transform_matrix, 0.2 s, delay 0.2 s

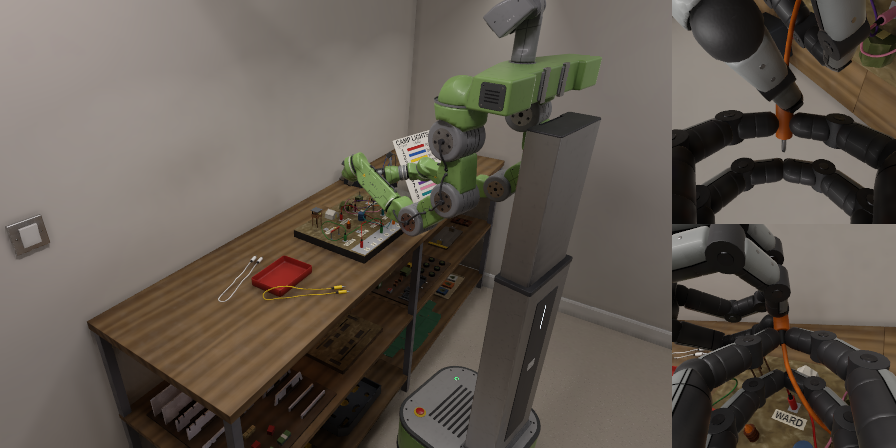R 618 -6 209, 74 64 -20, 60 -76 -23, 2, tips 18 -10 146, 18 9 146, -18 5 147, -18 -6 147. L 659 15 240, 70 -58 -42, 4 62 -79, 6, tips 18 11 130, 18 -11 130, -18 -6 130, -18 6 130. Base. Camera -581 1256 921, 65 -60 -47, -68 -73 0
right matrix: 0.301 0.604 0.738 0.618 -0.046 -0.764 0.644 -0.006 0.953 -0.228 -0.202 0.209; gripper: 0.002; thumb: 0.018 -0.010 0.146; index: 0.018 0.009 0.146; middle: -0.018 0.005 0.147; ring: -0.018 -0.006 0.147
left matrix: -0.717 0.039 0.696 0.659 -0.531 0.617 -0.581 0.015 -0.452 -0.786 -0.422 0.240; gripper: 0.006; thumb: 0.018 0.011 0.130; index: 0.018 -0.011 0.130; middle: -0.018 -0.006 0.130; ring: -0.018 0.006 0.130
base: 0.000 0.000 0.000

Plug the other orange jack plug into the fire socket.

right gripper: 0.000; thumb: 0.018 -0.003 0.143; index: 0.018 -0.001 0.142; middle: -0.018 -0.007 0.141; ring: -0.018 0.007 0.141
left matrix: -0.717 0.039 0.696 0.658 -0.531 0.617 -0.581 0.015 -0.452 -0.786 -0.422 0.240; gripper: 0.008; thumb: 0.018 0.012 0.130; index: 0.018 -0.013 0.130; middle: -0.018 -0.007 0.130; ring: -0.018 0.007 0.130
